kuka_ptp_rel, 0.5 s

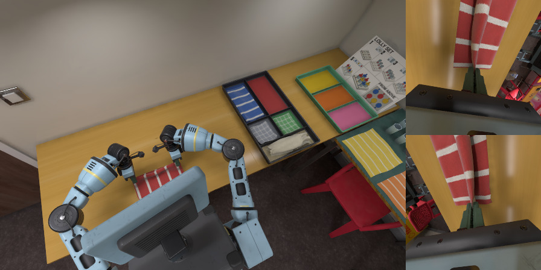R joints 134 23 -102 79 -60 98 -35, 518 -122 874, -39 0 -92, 92 0 -39, 3. L joints 134 21 -101 77 -60 98 -35, 519 111 876, -39 -1 -92, -92 1 38, 3. Torso joints 302. Base. Camera 128 -49 1943, 41 -22 -89, -41 -91 4

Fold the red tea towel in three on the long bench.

R: PTP_REL {A1 -6.38, A2 -7.60, A3 -0.86, A4 -18.57, A5 4.61, A6 10.15, A7 -8.43}
R: GRIP(0.0)
L: PTP_REL {A1 -6.45, A2 -7.82, A3 -1.00, A4 -19.18, A5 4.31, A6 10.31, A7 -8.65}
L: GRIP(0.0)
